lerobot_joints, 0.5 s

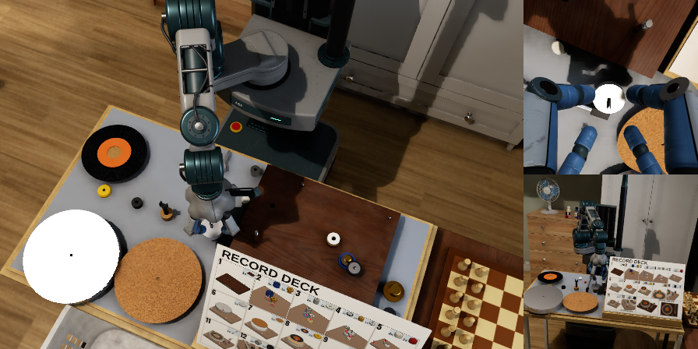R joints 42 -72 20 102 0 57 50, 516 84 888, 0 0 -100, 94 -34 0, 56, tips 0 -38 156, 38 0 156, 0 37 156, -39 0 156. Torso joints 530. Base. Camera 907 370 2053, -41 -18 -89, -42 91 1
{"j1.pos": 42.0, "j2.pos": -72.2, "j3.pos": 20.4, "j4.pos": 102.4, "j5.pos": -0.3, "j6.pos": 57.3, "j7.pos": 50.3, "grip.pos": 35, "thumb_x.pos": 0.0, "thumb_y.pos": -38.0, "thumb_z.pos": 156.3, "index_x.pos": 38.3, "index_y.pos": 0.0, "index_z.pos": 156.3, "middle_x.pos": 0.0, "middle_y.pos": 37.2, "middle_z.pos": 156.3, "ring_x.pos": -38.6, "ring_y.pos": 0.0, "ring_z.pos": 156.4, "t1.pos": 530.0, "forward.pos": 0.0, "left.pos": 0.0, "turn_left.pos": 0.0}

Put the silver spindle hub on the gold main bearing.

{"j1.pos": 43.0, "j2.pos": -72.4, "j3.pos": 22.5, "j4.pos": 104.7, "j5.pos": 0.1, "j6.pos": 52.8, "j7.pos": 49.1, "grip.pos": 42, "thumb_x.pos": 0.0, "thumb_y.pos": -43.3, "thumb_z.pos": 157.5, "index_x.pos": 44.0, "index_y.pos": 0.0, "index_z.pos": 157.8, "middle_x.pos": 0.0, "middle_y.pos": 43.3, "middle_z.pos": 157.7, "ring_x.pos": -43.4, "ring_y.pos": 0.0, "ring_z.pos": 157.8, "t1.pos": 530.1, "forward.pos": 0.0, "left.pos": 0.0, "turn_left.pos": 0.0}
